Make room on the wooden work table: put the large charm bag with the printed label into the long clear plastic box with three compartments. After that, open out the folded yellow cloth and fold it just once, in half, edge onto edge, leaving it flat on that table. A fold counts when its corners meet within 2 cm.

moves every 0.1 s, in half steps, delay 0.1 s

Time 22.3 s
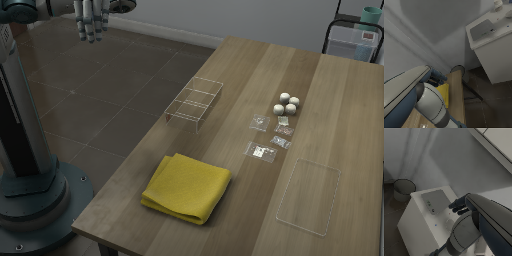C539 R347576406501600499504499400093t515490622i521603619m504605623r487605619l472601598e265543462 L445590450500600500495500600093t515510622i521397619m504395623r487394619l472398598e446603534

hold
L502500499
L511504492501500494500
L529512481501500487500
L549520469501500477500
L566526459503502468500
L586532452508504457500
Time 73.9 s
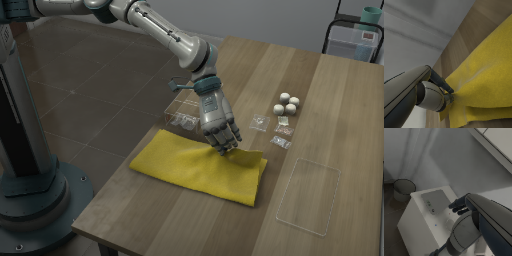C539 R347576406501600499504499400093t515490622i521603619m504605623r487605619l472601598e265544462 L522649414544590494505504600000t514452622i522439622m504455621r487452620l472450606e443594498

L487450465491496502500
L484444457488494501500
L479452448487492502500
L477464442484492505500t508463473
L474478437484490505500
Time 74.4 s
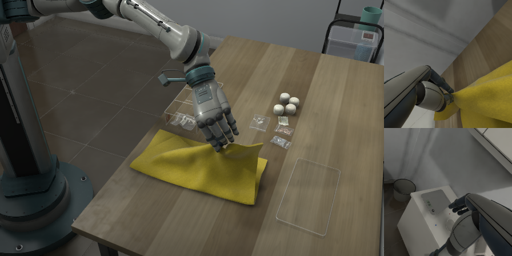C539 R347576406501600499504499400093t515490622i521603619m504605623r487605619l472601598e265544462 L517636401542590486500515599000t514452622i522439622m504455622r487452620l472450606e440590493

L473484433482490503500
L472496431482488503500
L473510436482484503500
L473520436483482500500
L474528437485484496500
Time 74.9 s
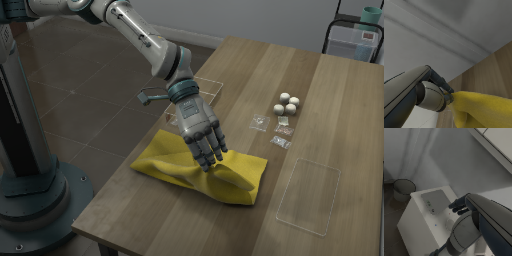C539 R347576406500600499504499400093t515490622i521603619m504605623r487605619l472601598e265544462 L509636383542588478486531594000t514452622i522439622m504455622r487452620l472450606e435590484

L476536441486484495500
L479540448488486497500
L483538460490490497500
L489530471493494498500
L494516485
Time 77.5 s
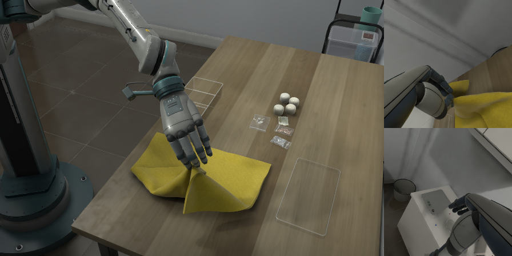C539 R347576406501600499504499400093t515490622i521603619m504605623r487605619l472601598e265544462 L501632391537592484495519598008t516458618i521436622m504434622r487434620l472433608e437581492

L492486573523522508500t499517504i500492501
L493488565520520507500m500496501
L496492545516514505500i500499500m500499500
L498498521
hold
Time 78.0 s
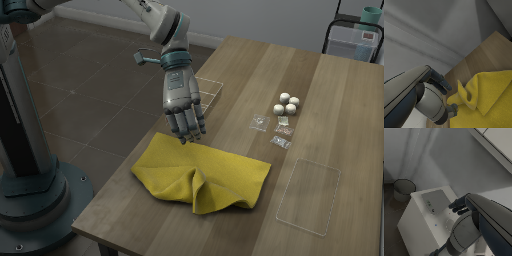C539 R347576406501600499504499400093t515490622i521603619m504605623r487605619l472601598e265544462 L500629405531595493509504600030t515475622i521429623m504430623r487429620l472428608e439579501

L500502500501500502500
L500500500
hold
L502500499500496500500t500511500i500489500m500489500r500489499l501491499
L503502498500486503500t500515500i500485500m500485500r500488500l500486497
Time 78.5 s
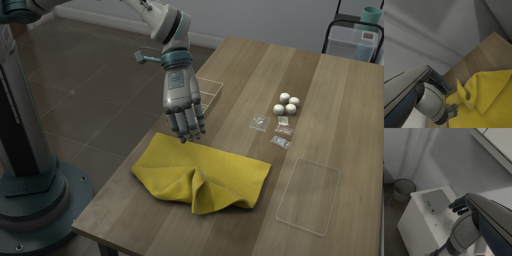C539 R347576406501600499504499400093t515490622i521603619m504605623r487605619l472601598e265544462 L500630405530595494508504600034t515476622i521428623m504428623r487427620l472426608e439579500

L506506495498476504500r500487500e498496497
L508508494496470505500r500493500e495492494
L508510494496466508500
L508506494496464508500
L508508494498464507500
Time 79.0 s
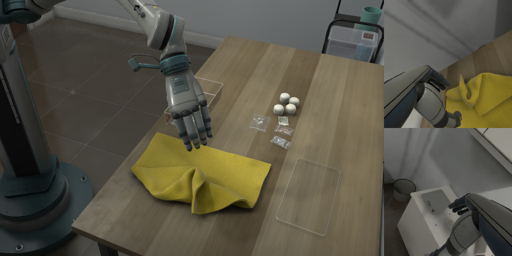C539 R347576406501600499504499400093t515490622i521603619m504605623r487605619l472601598e265544462 L501632404525597499480506598060t515490622i521415623m504415623r487414620l472414605e437576498

L508508494498464507500
L508510494496466505500
L508512494496466505500
L508516494496466505500
L508520494497466502500
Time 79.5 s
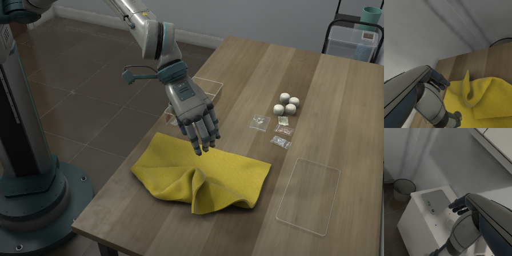C539 R347576406501600499504499400093t515490622i521603619m504605623r487605619l472601598e265544462 L503635402519598503449507586060t515490622i521415623m504415623r487414620l472414605e431573490

L508522494497464502500
L508524494495462504500
L508522494494464502500
L508520494496466501500
L508522494497466502500
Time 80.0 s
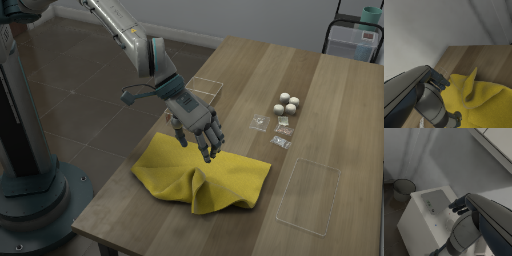C539 R347576406500600499504499400093t515490622i521603619m504605623r487605619l472601598e265544462 L505641401515599504423509563060t515490622i521415623m504415623r487414620l472414605e425575479

L508522494497466502500
L506522495497468502500
L504518495497472502500
L502512496498480501500
hold
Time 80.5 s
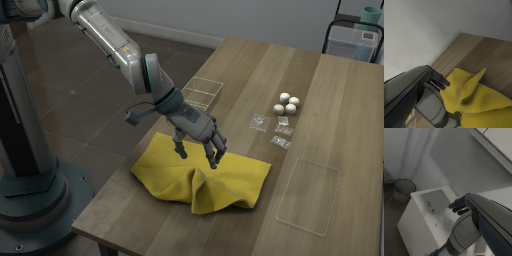C539 R347576406501600499504499400093t515490622i521603619m504605623r487605619l472601598e265544462 L507646399511599505409508540060t515490622i521415623m504415623r487414620l472414605e422583471

hold
hold
L503510500497498500500
L504522499496496501500
L507534500496496501500
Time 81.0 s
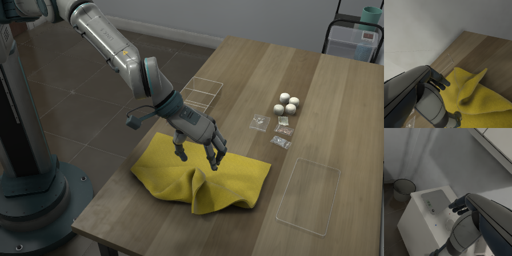C539 R347576406501600499504499400093t515490622i521603619m504605623r487605619l472601598e265544462 L507648399511599504408509538060t515490622i521415623m504415623r487414620l472414605e422585471

L506538498496494501500
L504536499
L503532498498498501500
L502524499
L501518502
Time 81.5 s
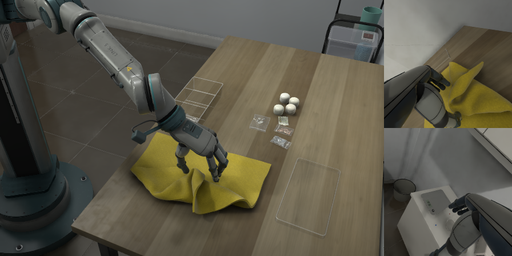C539 R347576406501600499504499400093t515490622i521603619m504605623r487605619l472601598e265544462 L508657399510599502407509535060t515490622i521415623m504415623r487414620l472414605e423591469

L500510500
L500504500
hold
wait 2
Lt500495500i500501500m500505500r500505500l500504501
hold
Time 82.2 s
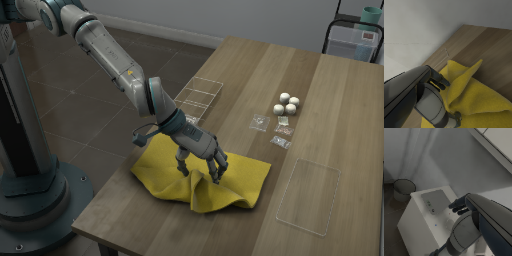C539 R347576406501600499504499400093t515490622i521603619m504605623r487605619l472601598e265544462 L508658399510599502407509535059t515489622i521415623m504416623r487415620l472414605e423591469

Lm500505500l500504501
Li500502500m500505500r500505500l500502501
Lm500505500r500505500l500502500
Lt500503500i500497500m500505500r500505500l500503501
Lm500505500r500505500
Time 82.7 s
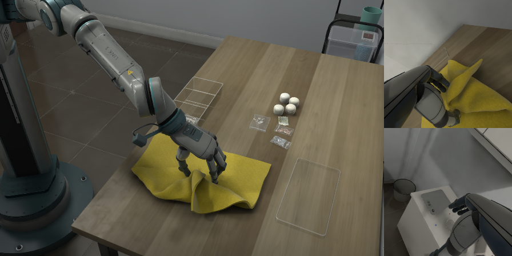C539 R347576406501600499504499400093t515490622i521603619m504605623r487605619l472601598e265544462 L508658399510599502407509535051t515486622i521417623m504424623r487423620l472420607e423591469

Lm500505500r500505500l500505501
Li500497500m500505500r500506500
Lm500505500r500506500l501505501
Lm500505500r500506500l501505500
Lm500505500r500506500l500506500
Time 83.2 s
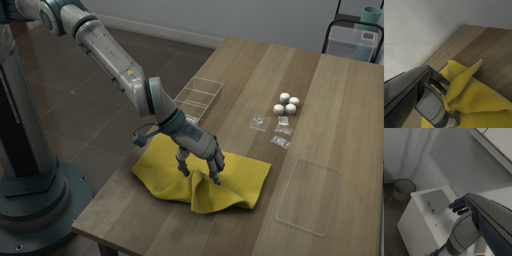C539 R347576406501600499504499400093t515490622i521603619m504605623r487605619l472601598e265544462 L508658399510599502407509535052t515488622i521412623m504431623r487432620l473426608e423591469

Lm500505500r500506500l500505500
Lm500505500r500506500l500506500
Lm500505500r500506500l500506500
Lm500505500r500506500l500505500
Lm500505500r500506500l500504500
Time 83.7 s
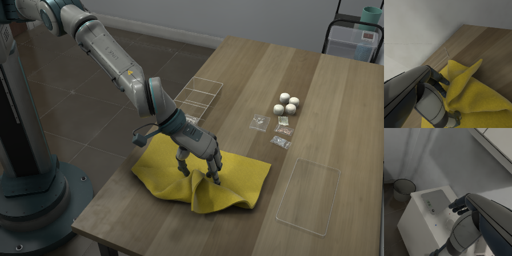C539 R347576406501600499504499400093t515490622i521603619m504605623r487605619l472601598e265544462 L508658399510599502407509535048t515488622i521412623m504439623r487441620l472435608e423591469

Lm500505500r500506500l500504500
Lm500505500r500506500l500504500
Lm500505500r500506500l500504500
Lm500505500r500506500l500504500
Lm500505500l500504500
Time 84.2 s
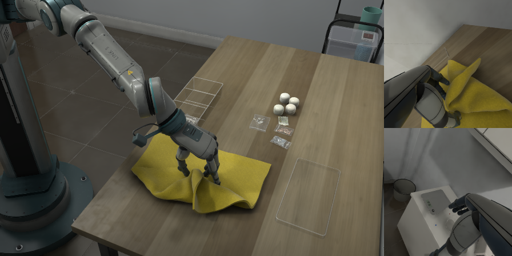C539 R347576406501600499504499400093t515490622i521603619m504605623r487605619l472601598e265544462 L508658399510599502407509535045t515488622i521412623m504446623r487450620l472441608e423591469

Lm500506500l500505499
Lt501493499i500503500m500502499r500494500l500497500
Lt502476496i500512501m501505497r500484500l500490500
Lt504462488i499521500m501509494l500490501
Lt504461485i499523498m501512494r500492499l500496500
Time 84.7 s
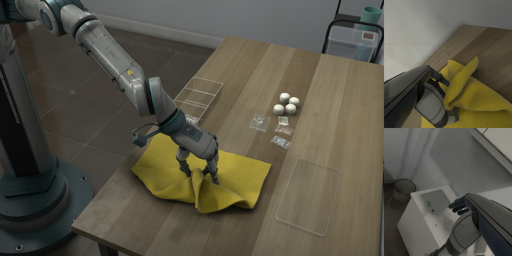C539 R347576406501600499504499400093t515490622i521603619m504605623r487605619l472601598e265544462 L508658399510599502407509535018t516470619i521422624m504453621r487439620l472436608e423591469

Lt503471487i499520496m501512495r500502499l500504500
Lt502474488i500518495r500511500l500511499
Lr500511500l500510499
Lt501479489i500513496r500509500l501508499
L500498500t501478488i500515495r500506500l501505499
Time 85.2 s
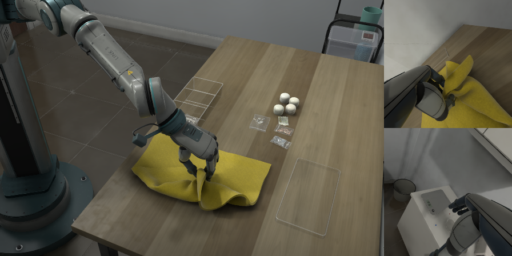C539 R347576406501600499504499400093t515490622i521603619m504605623r487605619l472601598e265544462 L508658399510599502407509535000t520456616i521436622m504452623r487448620l472446607e423591469

L498486497499502498500l500504499
L497472492499504496500
L494460489498508494500
L494454485498510494500i499516495
L493450478497512492500
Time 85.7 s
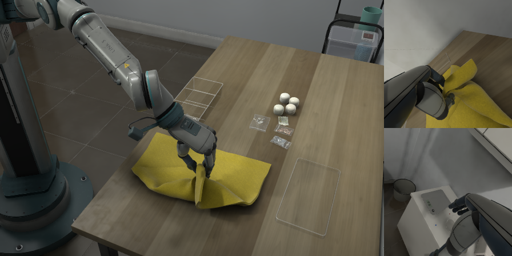C539 R347576406501600499504499400093t515490622i521603619m504605623r487605619l472601598e265544462 L507650396514599500409513540000t520455616i521435622m504452623r487452620l472450606e421586470

L491454472496514491500
L491460472496512491500
L492468476495510494500
L495482486
hold
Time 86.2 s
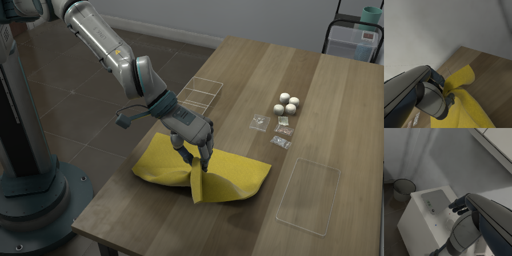C539 R347576406501600499504499400093t515490622i521603619m504605623r487605619l472601598e265544462 L505641390520598495414520548000t520455616i520435622m504452623r487452620l472450606e420582470

hold
hold
hold
hold
hold
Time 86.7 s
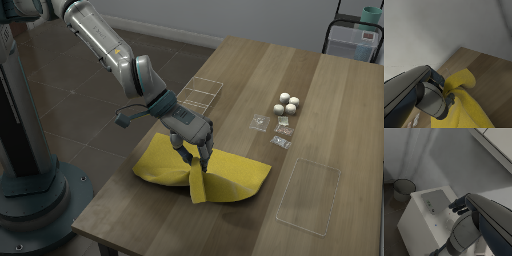C539 R347576406501600499504499400093t515490622i521603619m504605623r487605619l472601598e265544462 L505641390519598495414520548000t520455616i520435622m504452623r487452620l472450606e420582470

hold
hold
hold
hold
L501508487498502494500
L501516474494504489500
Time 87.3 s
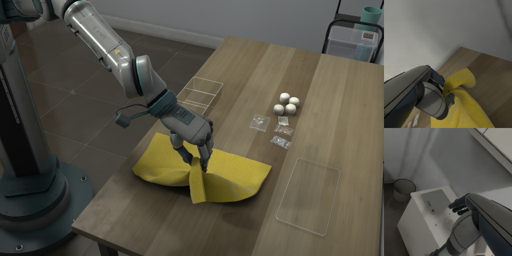C539 R347576406501600499504499400093t515490622i521603619m504605623r487605619l472601598e265544462 L506641389521598494415521548000t520455616i520435622m504452623r487452620l472450606e419583469

L501524464492504486500
L502526462491504484500
L501530464491504484500
L502532469492504486500
L500534473492504489500
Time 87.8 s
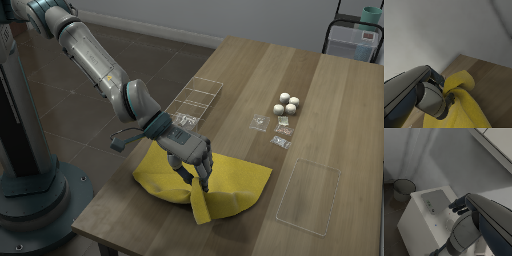C539 R347576406501600499504499400093t515490622i521603619m504605623r487605619l472601598e265544462 L506649380533593486421535549000t521454615i520435622m504452623r487452620l472450606e416593464

L500534480493504490500
L501530484494504492500
L501522487495502494500
L501512492
L500504497
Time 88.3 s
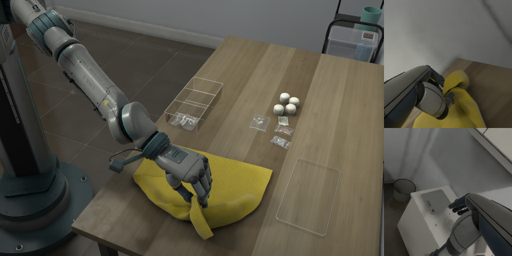C539 R347576406501600499504499400093t515490622i521603619m504605623r487605619l472601598e265544462 L506655375538591481424542550000t521454615i520435622m504453623r487452620l472450606e416602462

hold
hold
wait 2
Lt499483491i500516496m501510494r500499500l500499501
Lt497498499i501506498m500495499r500493501l498491502
Lt495520506i501492501m500481501r499475501l498480502
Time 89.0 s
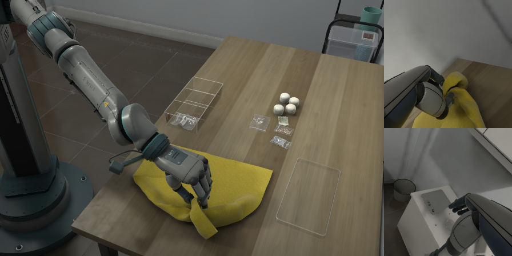C539 R347576406501600499504499400093t515490622i521603619m504605623r487605619l472601598e265544462 L506656375538591481424542550000t521454615i520434622m505452623r487451620l472449606e415602462

Lt494531507i501486501m499470501r499472501l500475501
Lt494534506i500485501m500474500r500478500l502478499
Lt497520502i500491500m500486498r502493498
Lt499507500m500493499r501494498l502493499
Lt500499500m500497500
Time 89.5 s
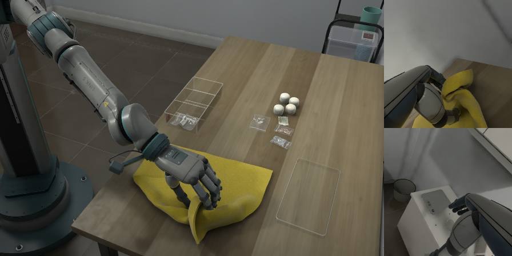C539 R347576406501600499504499400093t515490622i521603619m504605623r487605619l472601598e265544462 L506655375538590481424542549051t515486622i521419623m504423623r487424620l472421607e415602462

L498494501m500501500r500502500l500504501
L497478502t501493499i500503500m500505500r500506500
L494458505t501493499i500504500l500506501
L490446507t500501500i501500500m500498500r500496500l500495499
L488440511503504500500i500498500l500494499
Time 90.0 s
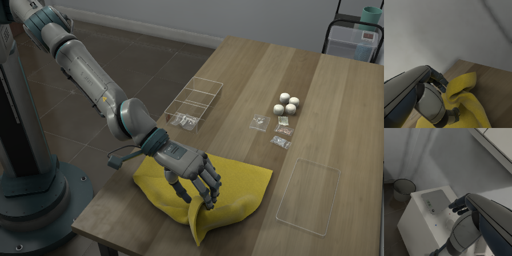C539 R347576406501600499504499400093t515490622i521603619m504605623r487605619l472601598e265544462 L505649376538590481424542550042t516480621i521422623m504425623r487426619l472424608e413593461

L489442516508508504500r500494500
L489448518512514506500m500498500
L489456523514520509500e539442553
L488464524518524511500
L488464524520528510500
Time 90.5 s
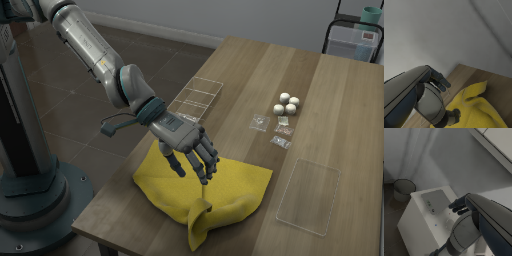C539 R347576406501600499504499400093t515490622i521603619m504605623r487605619l472601598e265544462 L502636381532594485429534562050t515485622i521420623m504420623r487420619l472418606e419578472

L489472526518530507500
L491480529515530504500
L493488530514532499500
L493492530512532496500
L494494529512532496500
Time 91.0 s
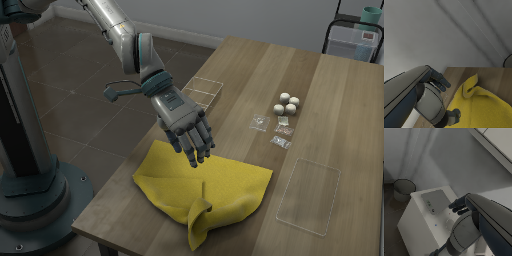C539 R347576406501600499504499400093t515490622i521603619m504605623r487605619l472601598e265544462 L499630389527596492450521584050t515485622i521420623m504420623r487419619l472418606e428573485

L494496529512532496500
L494496532512534496500
L494494532512534496500
L494492532512534496500
L493494530512534496500
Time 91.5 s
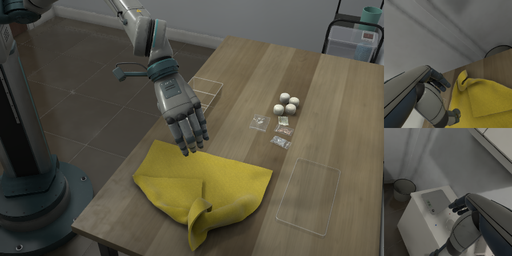C539 R347576406501600499504499400093t515490622i521603619m504605623r487605619l472601598e265544462 L498628397529596494479512597050t515485622i521420623m504420623r487419619l472418606e436575497

L493496528512532496500
L495496524510524497500
L496496518508518497500
hold
hold
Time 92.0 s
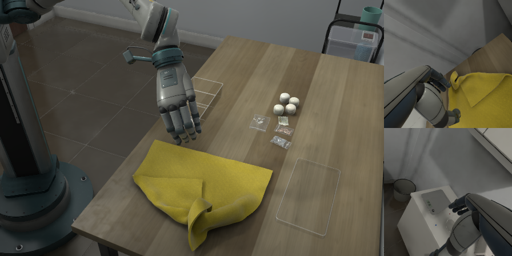C539 R347576406501600499504499400093t515490622i521603619m504605623r487605619l472601598e265544462 L496627404532595496503504600050t515485622i521420623m504420623r487419619l472418606e438577502

hold
L504522489t500496500i500504500m500504500r500504500l500503501
L509544476499500498500t500494500i500507500m500506500r500506500l500507501
L514564465499500496500t501488498m500503500r500506500l501506501
L516574458498500494500t500498500m500504500r500504500
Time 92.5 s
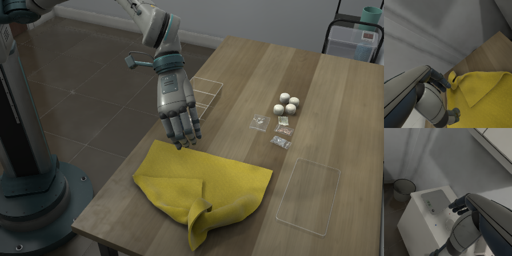C539 R347576406501600499504499400093t515490622i521603619m504605623r487605619l472601598e265544462 L498633400532595496503504600042t515481622i521424623m504424623r487424620l472422607e438581496

L515576459498498494500t500498500i500505500m500505500r500505500l500506500
L514572465498498494500t499500501r500505500
L508564477t500497500i500504500m500505500r500505500
L503558488498500497500t500496500i500503500l500501500
L504544495t500495499i500503500
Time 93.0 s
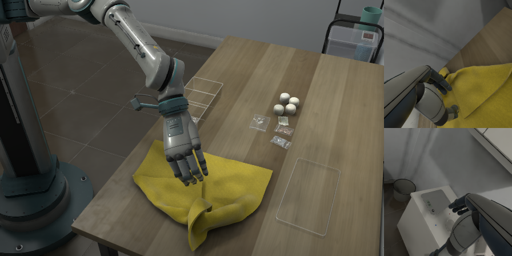C539 R347576405501600499504499400093t515490622i521603619m504605623r487605619l472601598e265544462 L501652392536593495502504600031t515476622i521431623m504430623r487431620l472430607e436593485

L502532499t502481494i500510498m500505498
L500518500t500495499i500503500m500502500
Lt501489497i500507499m500504499
Lt499509503i500494501m500498501
hold
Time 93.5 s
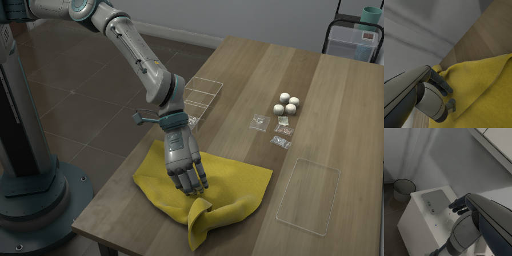C539 R347576406501600499504499400093t515490622i521603619m504605623r487605619l472601598e265544462 L502658391537593495502505600013t516464619i521438622m504435622r487432619l472429608e436595485

Li500494501
L499504498
L499508498
L500510500
L500510500
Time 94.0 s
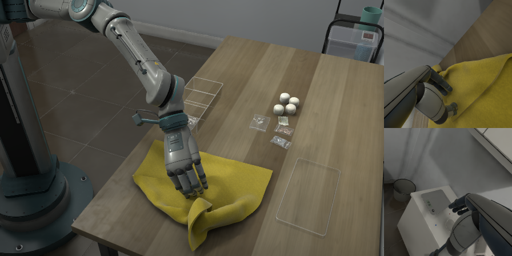C539 R347576406501600499504499400093t515490622i521603619m504605623r487605619l472601598e265544462 L501659391537593495502505600025t515472622i521432623m504432623r487432619l472429608e436596484

L500512500
L500512500
L500498500t500501501
Lt501501501
Li501500499
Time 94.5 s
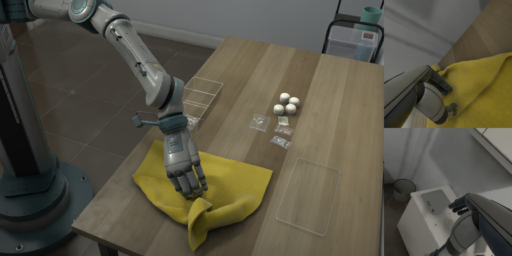C539 R347576406501600499504499400093t515490622i521603619m504605623r487605619l472601598e265544462 L501659391537593494502505600026t514473622i521432623m504432623r487432619l472429608e436596484

hold
hold
hold
Lt500495500m500505500r500505500l500506500
L500504500i500500501
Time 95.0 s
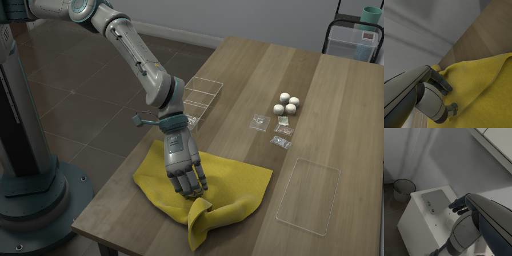C539 R347576406501600499504499400093t515490622i521603619m504605623r487605619l472601598e265544462 L501660391537593495502505600025t515472622i521432622m504433623r487432620l472430608e436596484

Lt500494500m500505500r500505500l500506500
Lt501495500i500502501m500505500r500505500l501504500
L500504500t501495500i500506500m500505500r500505500l501504500
Lt501495500i500507499m500505500r500505500l500504500
Lt501495500i500508499m500505500r500505500
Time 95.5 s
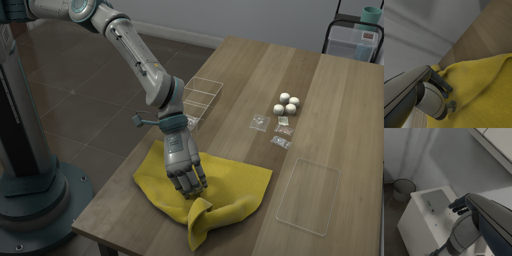C539 R347576406501600499504499400093t515490622i521603619m504605623r487605619l472601598e265544462 L501660391537593494502505600013t514466623i521435623m504441623r487441620l473438608e436596484

L502506499t501494499m500505500r500505500l500503500
Lt501494499m500505500r500505500l500503500
Lt501493499i500505499m500505500r500505500l500504500
Li500505499m500505500r500505500l500504500
Lt501494499i500505499m500505500r500506500l500504499
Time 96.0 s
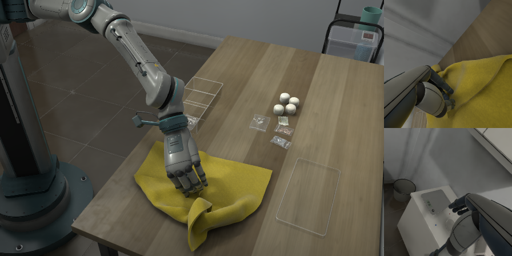C539 R347576406501600499504499400093t515490622i521603619m504605623r487605619l472601598e265544462 L501660391537593494502505600002t513461623i522440622m504449623r487448620l472444607e436596484

Lt502493499i500505499m500504500l500505499
Li500505499l500505499
Lt502493499l501500500
Lt502497499i499505499l500502500
Lt503484493i499507498m501506497
Lt506470484i498515495m501510495
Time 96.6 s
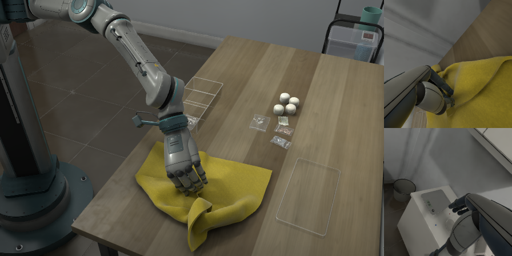C539 R347576406501600499504499400093t515490622i521603619m504605623r487605619l472601598e265544462 L501660391537593494502505600000t513460623i521443622m504451624r487453620l472449606e436596484

Lt509458472i498522490m502514492
Lt509460473
L501504502
Lt508464475
hold
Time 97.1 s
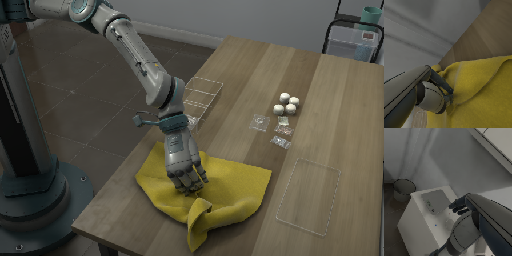C539 R347576406501600499504499400093t515490622i521603619m504605623r487605619l472601598e265544462 L502660391537593494502505600000t514452620i523442622m503453623r487453620l472450606e436596484

hold
L498494497
L494484495i496524490
L488474491503502500500
L488468491
L491468492502500499500
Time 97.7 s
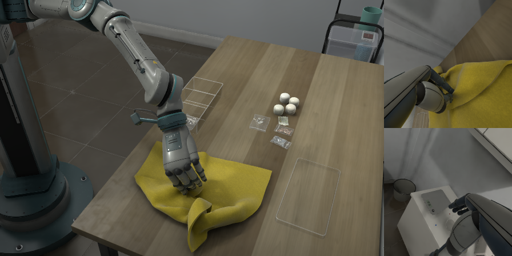C539 R347576406501600499504499400093t515490622i521603619m504605623r487605619l472601598e265544462 L500656390537593495503504600000t514451620i523441622m503453623r487453620l472450606e435593484

L492476493
L496486495
Lt507469477
hold
hold
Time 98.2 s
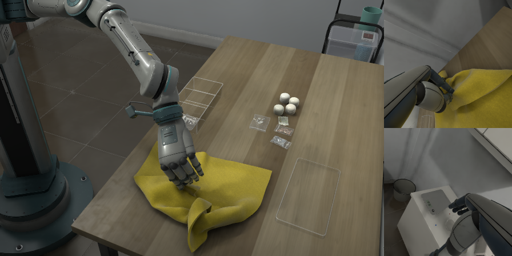C539 R347576406501600499504499400093t515490622i521603619m504605623r487605619l472601598e265544462 L499652389537593496503504600000t514448619i523441622m503453623r487453620l472450606e435591483

Lt507471479
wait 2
L494490499
L489478496
L485470493501500502500
L482468493
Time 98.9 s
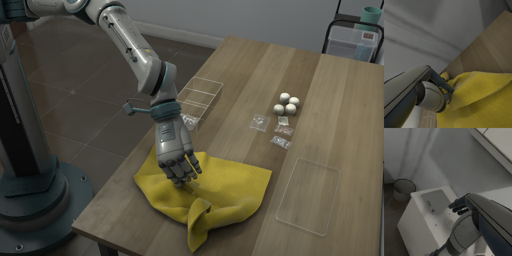C539 R347576406501600499504499400093t515490622i521603619m504605623r487605619l472601598e265544462 L497648388537593496503503600000t514444617i523443622m504456621r487453620l472450606e434589484

L485470493m502509495
L489474496i497522490
L493486498501500502500
Lt502502501i498506498m500495501r500496500l501497501
Lt504491495i499512496m500498499
